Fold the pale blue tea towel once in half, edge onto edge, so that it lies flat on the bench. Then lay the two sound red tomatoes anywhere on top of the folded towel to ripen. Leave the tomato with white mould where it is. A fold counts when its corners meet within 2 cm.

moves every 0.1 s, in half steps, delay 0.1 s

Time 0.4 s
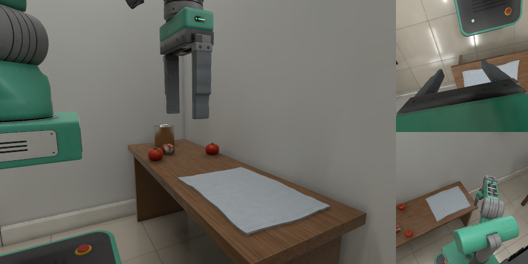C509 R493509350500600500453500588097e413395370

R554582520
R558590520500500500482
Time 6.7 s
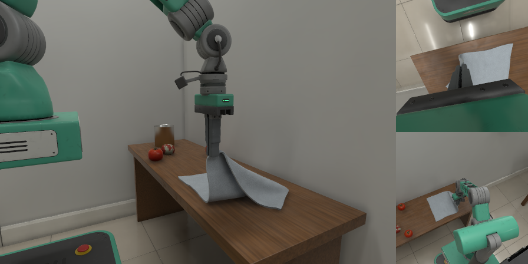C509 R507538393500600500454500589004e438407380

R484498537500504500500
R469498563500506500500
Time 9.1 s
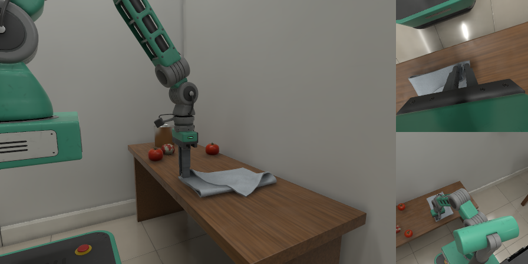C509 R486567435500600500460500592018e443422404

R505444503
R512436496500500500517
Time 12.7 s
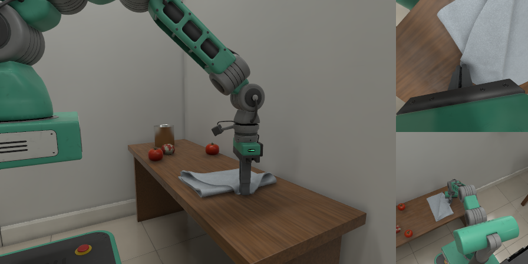C509 R530569406500600500494500600003e464438389

R500490504
R499472509499502502500
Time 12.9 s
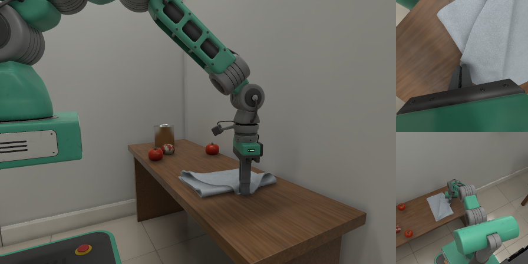C509 R530569406500600500494500600003e464438389

R502446520500506500500
R504428531500508500500
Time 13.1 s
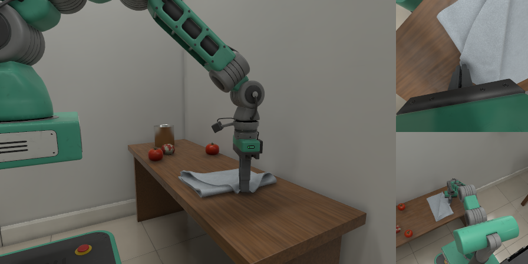C509 R530566408500600500495500600003e464436390

R507426545500512500500
R507436552499514502500
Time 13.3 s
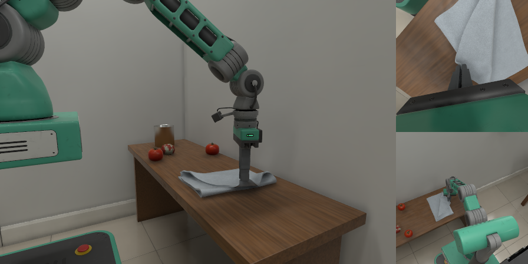C509 R531559411501600500498500600003e462432390

R508452548499514502500
R505468537500510500500
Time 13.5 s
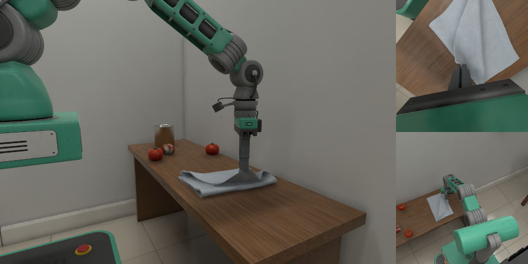C509 R531552416500600500503500600003e460430392

R503486521
R502494508502502501500
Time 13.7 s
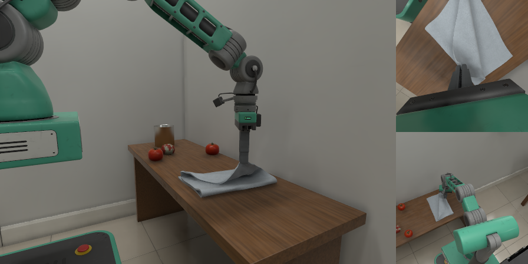C509 R532550420500600500506500600003e459429394

hold
hold
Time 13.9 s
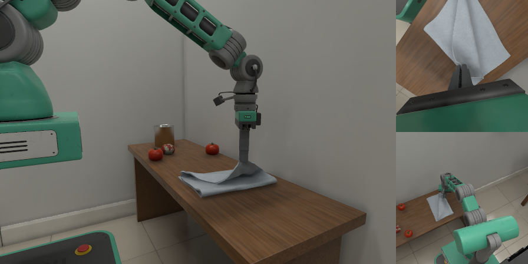C509 R532550420500600500506500600003e459429394

hold
R503494514498506499500
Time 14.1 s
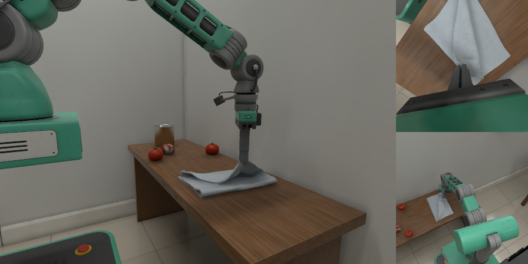C509 R532550420500600500506500600003e459429394

R506490532498512499500
R511484557500518500500
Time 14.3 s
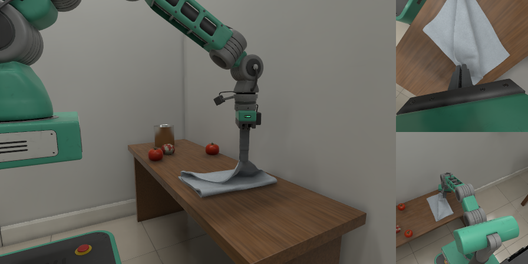C509 R532549422500600500508500600003e459429394

R514486578500522500500
R517494589500524500500
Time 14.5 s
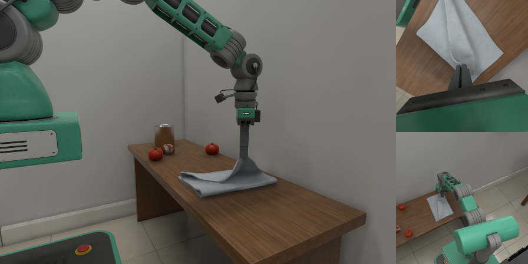C509 R533547428500600500515500599003e460431397

R517506596500526500500
R516522593503526499500
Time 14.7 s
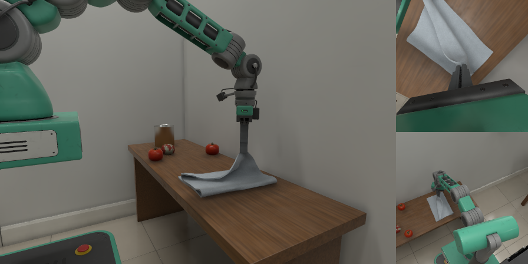C509 R535547437500600499523501597003e460434401

R515538588503522499500
R512554574501516498500
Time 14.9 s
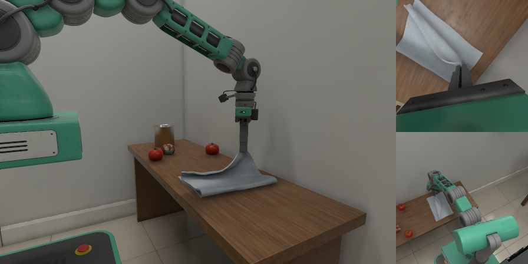C509 R536549446499600500532501595003e462440406

R512562560501508498500
R509558539
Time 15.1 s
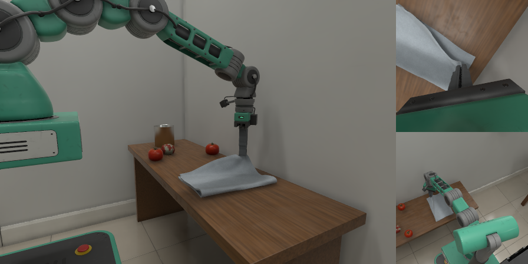C509 R537553452499600499535501594003e464448410

R507552523
R503542514
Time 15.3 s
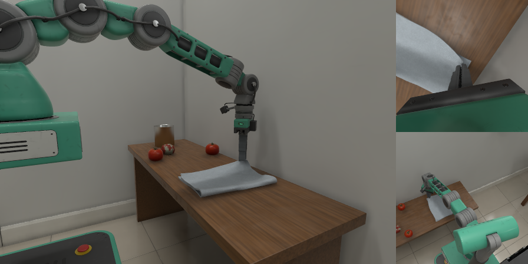C509 R538561457499600500536501593003e465456412

R504536509501500498515
R501522506
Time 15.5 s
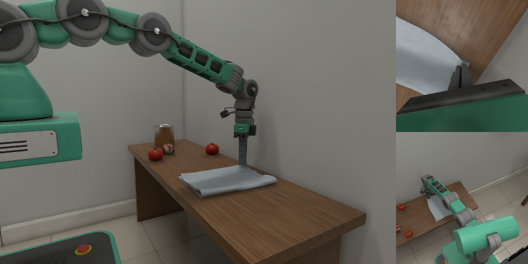C509 R538565458500600500536500593003e465460413

hold
R500500500
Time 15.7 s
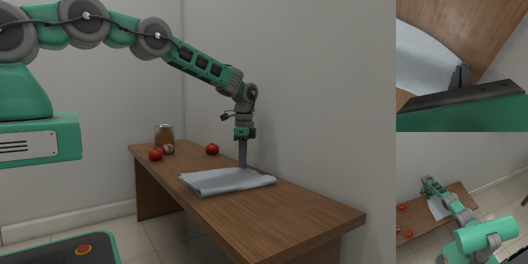C509 R539567458500600500536500593003e465463413

hold
hold
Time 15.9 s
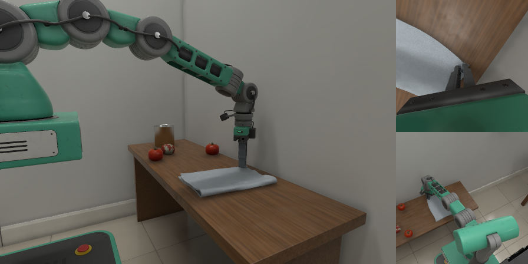C509 R539567458500600500536500593015e465462413

hold
hold
R502482504499492497510
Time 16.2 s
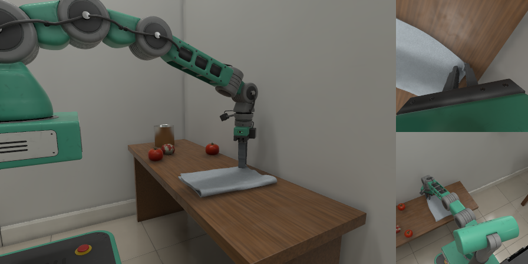C509 R539567458500600500536500593018e465462413

R505462508500484493530
R503440518500474488500
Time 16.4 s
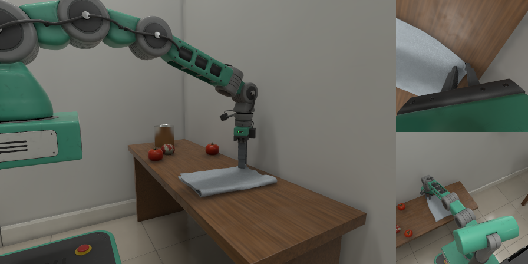C509 R539566458500600500536500593022e465461413

R496436528500468486521
R485440550501464484500
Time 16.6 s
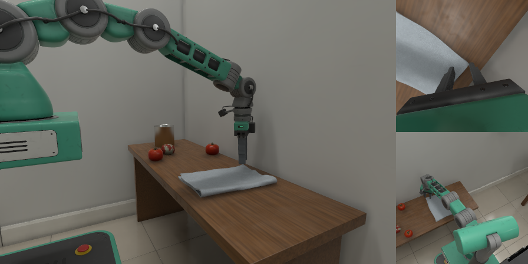C509 R539560460504600501527498596045e463456414

R471456572501462484509
R459476587499464483500
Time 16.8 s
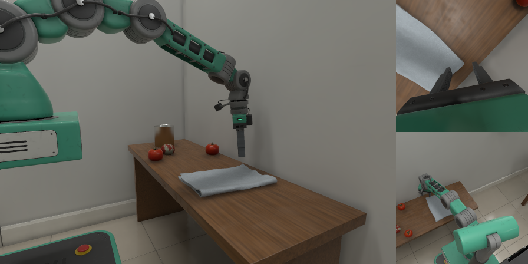C509 R538554464510599502515496599057e460449415

R450488601499464483507
R447494606501466484500
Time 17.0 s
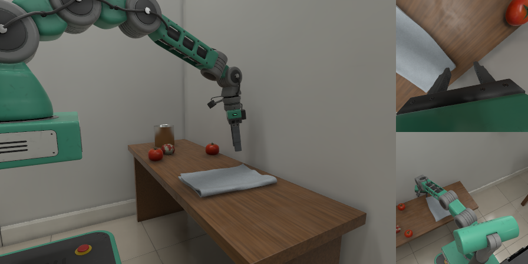C509 R534551472515599504502496600063e456446419

R446496608501466484507
R446496608502466482500
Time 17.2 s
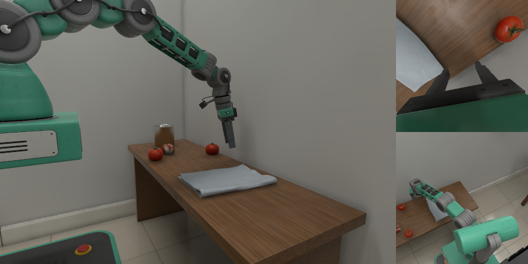C509 R529551483520598506490496599070e452445423

R445496609502464482506
R447494606502464485500
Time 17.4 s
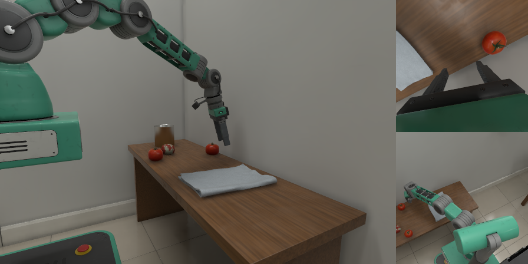C509 R525550491524597508481497598077e448445427

R451496597501468487503
R460496579501474487500
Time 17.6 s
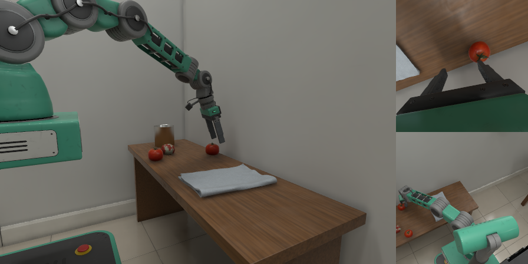C509 R518550504529595512466498594083e444447431

R472498556501482491500
R486496529
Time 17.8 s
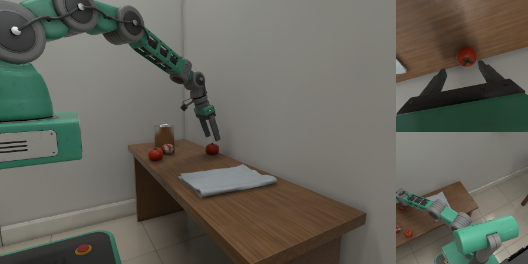C509 R513550512532594515457500590086e441448434

R495500511501496498500
hold
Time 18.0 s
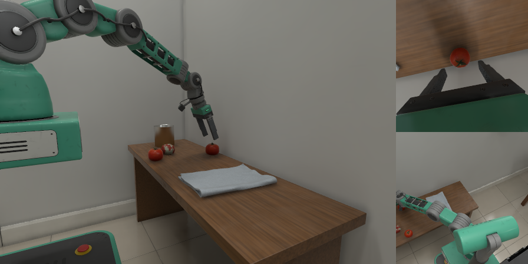C509 R512549516533593517454500589086e439449435

hold
hold
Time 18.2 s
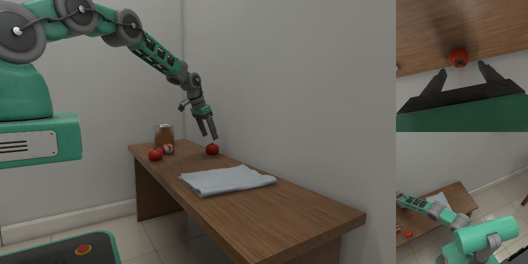C509 R512549516533593517453500588086e439449435

R501512498
R502530497500500500497
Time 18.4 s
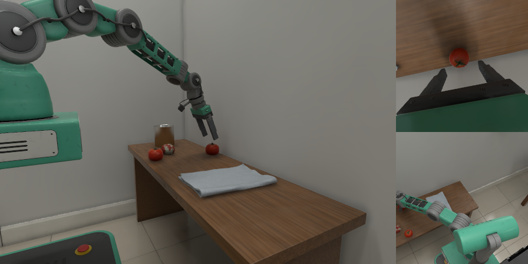C509 R512549516533593517453500588086e439449435

R505552496
R507562497
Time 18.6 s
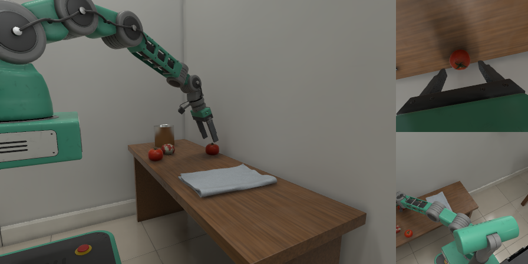C509 R512553516533593517453500588086e440451436

R508562498
R509554501500500500492
